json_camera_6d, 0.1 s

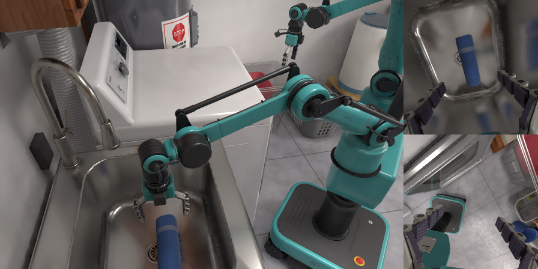R 446 -364 1459, 2 76 65, 57 -54 62, 116. L -114 248 865, 2 76 65, 99 -12 11, 116. Camera 1631, -2 -76 -65
{"right": {"position": [0.446, -0.364, 1.459], "rotation": [-0.820, -0.357, 0.447, 0.572, -0.540, 0.618], "gripper": 0.116}, "left": {"position": [-0.114, 0.248, 0.865], "rotation": [-0.163, -0.636, 0.755, 0.986, -0.123, 0.109], "gripper": 0.116}}

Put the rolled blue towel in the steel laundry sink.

{"right": {"position": [0.446, -0.364, 1.459], "rotation": [-0.820, -0.356, 0.447, 0.571, -0.538, 0.619], "gripper": 0.116}, "left": {"position": [-0.097, 0.202, 0.836], "rotation": [-0.163, -0.636, 0.754, 0.986, -0.122, 0.110], "gripper": 0.116}}
